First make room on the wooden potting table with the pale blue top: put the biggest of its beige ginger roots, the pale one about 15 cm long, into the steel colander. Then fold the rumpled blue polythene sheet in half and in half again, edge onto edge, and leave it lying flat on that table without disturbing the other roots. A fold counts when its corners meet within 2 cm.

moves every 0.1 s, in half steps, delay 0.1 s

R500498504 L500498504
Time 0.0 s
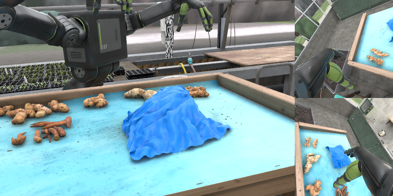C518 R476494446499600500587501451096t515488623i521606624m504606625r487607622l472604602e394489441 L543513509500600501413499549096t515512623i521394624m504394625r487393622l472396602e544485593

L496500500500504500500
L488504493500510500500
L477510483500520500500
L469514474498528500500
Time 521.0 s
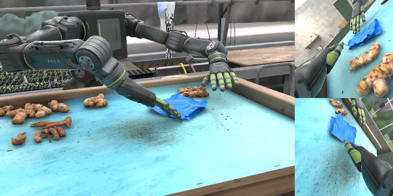C518 R494568408501599488591504542029t556604574i527641599m505654602r482644600l460623585e406520437 L554568455499590457521542588030t555396575i527356597m504347602r482355598l460377585e534530566

R507506510
R506504508r500502497
R502500506
hold
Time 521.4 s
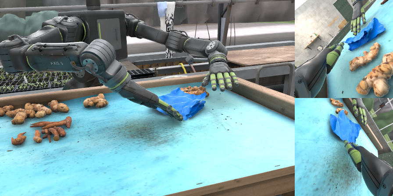C518 R495570409501599488591504542029t556604574i527641599m505654602r483642601l460623585e407521437 L554567455499590457521542588030t555396575i527356597m504347602r482355598l460377585e534530566

Rr500502497
hold
hold
Rr500503497
hold
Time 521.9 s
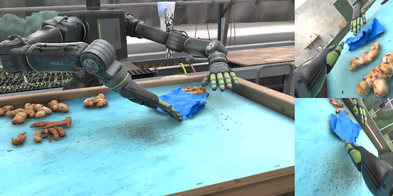C518 R495570409501599488591504542029t556604574i526641599m505654602r483641602l460623585e407521437 L554567455499590457521542588030t555396575i527356597m504347602r482355598l460377585e534530566

R500498504
Rr500502497
Rr500502497
hold
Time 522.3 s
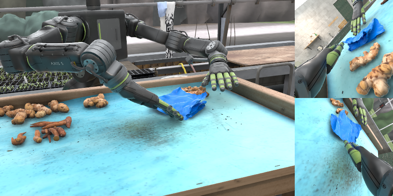C518 R495570409502599488591504542029t556604574i526642599m505654602r483643600l460623585e407521437 L554567455499590457521542588030t555396575i527356597m504347602r482355598l460377585e534530566

Rr499502497
R500492502
R500484502e500490500
R498474504r500502497
R496464506
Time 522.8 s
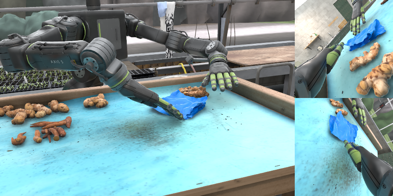C518 R495568409501599488591504542029t556604574i526641599m505654602r483642601l460623585e407520437 L554568455499590457521542588030t555396575i527356597m504347602r482355598l460377585e534530566

R492458508
R485452511r500503497
R481454515
R483462513
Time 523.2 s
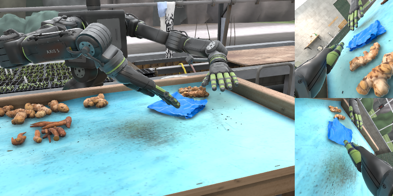C518 R493560411501599488591504542029t556604574i526641599m505654602r483643601l460623585e405517437 L554568455499590457521542588030t555396575i527356597m504347602r482355598l460377585e534530566

R489474509r500502497
Rr500502497
hold
Rr500502497
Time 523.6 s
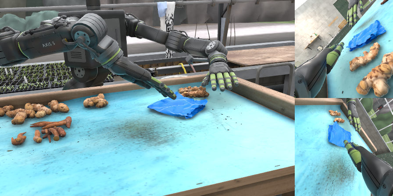C518 R491556412501599488591504542029t556604574i526641599m505654602r483643600l460623585e403515437 L554567455499590457521542588030t555396575i527356597m504347602r482355598l460377585e533530566

hold
L496494506502500500500
Rr499502497 L491488510504498500500
L479476515508494498500
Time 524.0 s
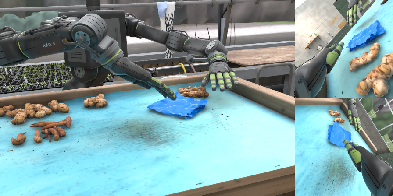C518 R491556412501599488591504542029t556604574i526641599m505654602r483642601l460623585e403515437 L554567456499591458521541589030t555396575i527356597m504347602r482355598l460377585e534530566

L465464524514490497500
Rr500503497 L450454531520488499500
L438452534524484499500e525410521
Re500496500 L430456536524480501500
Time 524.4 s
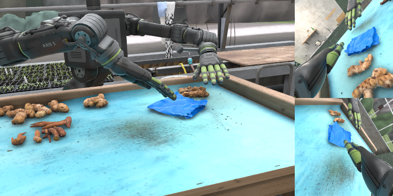C518 R491556412501599488591504542029t556604574i526641599m505654602r483643601l460623585e403515437 L546560461503595470514530594030t555396575i527356597m504347602r482355598l460377585e540521573

Rr500502497 L428466538524476503500
Rr500502497 L424472534522472505500
L424486534520472507500
Rr500502497 L424484532516472507500
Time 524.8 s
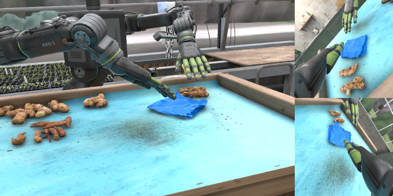C518 R491556412501599488591504542029t556604574i526641599m505654602r483643600l460623585e403515437 L530554468505599487496513599030t555396575i527356597m504347602r482355598l460377585e541502574

L424488532516472507500
R500496508 L424492528516470507500
R499500516500498500500r500502497 L424496526516472507500
R500504530500494500500 L430504524514474507500
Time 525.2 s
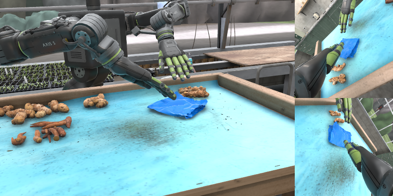C518 R491556413501599488591504542029t556604574i526641599m505654602r483642601l460623585e402515437 L514553475502600499474501597030t555396575i527356597m504347602r482355598l460377585e538494570

R503508546500492500500 L441512521512476507500e480520465
R505510556498490500500r499502497 L447520515508476504500e486544467
R505512558498488500500 L451526513506478504500e484552465
R505510554500488500500 L457526510506482504500e482542469
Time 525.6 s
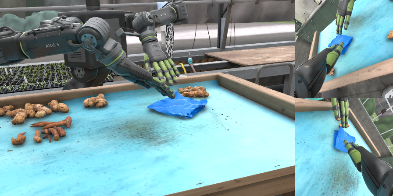C518 R492558422502599488588504548029t556604574i526641599m505654602r483641602l460623585e400515437 L501556478498600507457493590030t555396575i527356597m504347602r482355598l460377585e534497564

R504508540r500503497 L470520506506486504500e483534475
R501504524502496500500 L480510505504492502500e489520485
L492502504500496500500e493510490
R500498506r500502497
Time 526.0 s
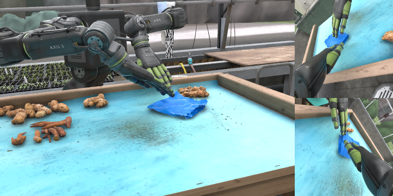C518 R492560429503599488585504552029t556604574i526641599m505654602r483643600l460623585e399516438 L495560479495599510449489586030t555396575i527356597m504347602r482355598l460377585e531504559

R500496504r500502497
hold
Rr500502497
hold
hold
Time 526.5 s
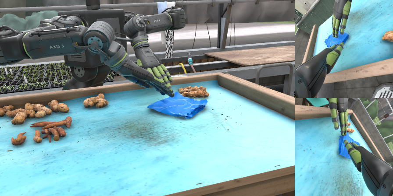C518 R492560429503599489585504553029t556604574i526641599m505654602r483642601l460623585e399515438 L495560479495599509449490586030t555396575i527356597m504347602r482355598l460377585e531504559

R500496502r500502497
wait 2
Rr499503497 L500506504
L498514504
L498524502e496528494
Rr500502497e500508500 L500528502e496546498
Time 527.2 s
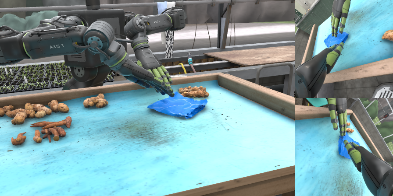C518 R492560429503599489585504553029t556604574i526641599m505654602r483643600l460623585e399515438 L495562479495599509449490585030t555396575i527356597m504347602r482355598l460377585e531505559

Rr500502497 L500528504
L500522504
Rr500502497 L500514502500500500500
L500514502e496524498
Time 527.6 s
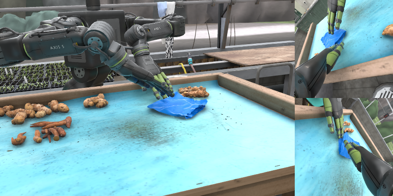C518 R492560429503599489585504553029t556604574i526641599m505654602r483643601l460623585e399516438 L495568479495599509449490586030t555396575i527356597m504347602r482355598l460377585e531512559

R500506504 L498510504
R500516504r500502497 L500504504
R502526504 Lm501503504
R502530504
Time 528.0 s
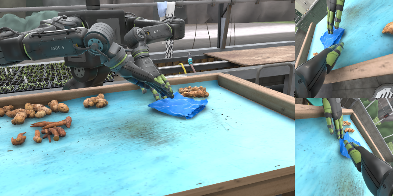C518 R492562429503599489585504553029t556604574i526641599m505654602r483642602l460623585e399516438 L495569479495600508449490586031t555396575i527356597m504344599r482355598l460377585e531515559

R502528504r500503497 Lm501504505
R502524502 Lm501505505
R500520502 Lm501505505
R498514500r500502497 Lm501505506
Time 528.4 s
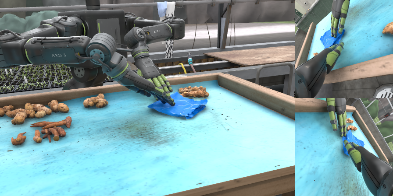C518 R493568430503599489585504552029t556604574i526641599m505654602r483643600l460623585e400517438 L495569479495600508449491586031t555396575i527356597m504345600r482355598l460377585e531515559

R496506498498496500500r500502497 Lm500506506
R494502496498494500500
R494498494500492500500r499502497 Lm500506507
R494498492500490500500
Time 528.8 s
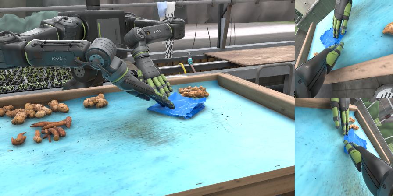C518 R492570429503599488584504554029t556604574i527642599m505654601r483643600l460623585e399518438 L496569479496600508449491586031t555396575i527356597m505346600r482355598l460377585e531515559

R495498490500490500500 Lm500506507
R495498490500490500500
R495498490500490500500 Lm501507507
R492498492498490502500
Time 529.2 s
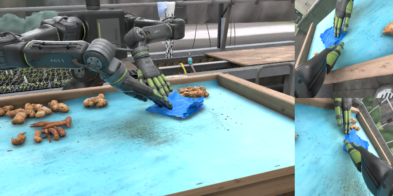C518 R491570426505599489580503561029t556604574i526642598m505654601r483643600l460623585e400518438 L496569479496600508449491586030t555396575i527356597m504346601r482355598l460377585e531515559

R492498492498490502500
R495498490500490500500 Lm500507507
R495498490500492500500
R494498494500492502500
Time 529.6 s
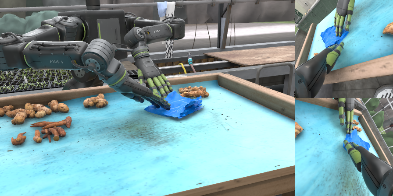C518 R490570424506599489575503567029t556604574i526642598m505654601r483643600l460623585e402519437 L496569479496600508449491586030t555396575i527356597m505346601r482355598l460377585e531515559

Lm500506508
hold
Rr500502497 Lm500507508
Lm500505505
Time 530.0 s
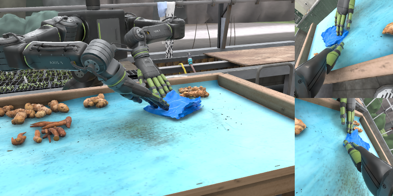C518 R490570423506599490572503569029t556604574i526642598m505654601r483643600l460623585e403519437 L495569479496600507449491586030t555396575i527356597m505346602r482355598l460377585e531515559

hold
Lm500506506
R500500502498500500500
Rr500502497
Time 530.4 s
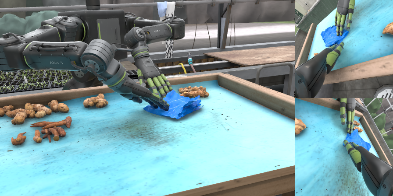C518 R490570423505599490572503569029t556604574i526642598m505654601r483642601l460623585e403519437 L496569479496600507449491586030t555396575i527356597m505346602r482355598l460377585e531515559

R498500500 Lm499507506
hold
Lm499507507
hold
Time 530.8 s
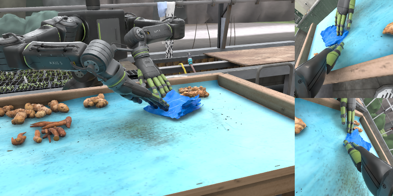C518 R490571422506599489572503569029t556604574i527642598m505654601r483642601l460623585e403519437 L496569479496600508449491586030t555396575i527356597m505347601r482355598l460377585e531515559

hold
R500490502
R500478504
R502468506500504500500r499502497
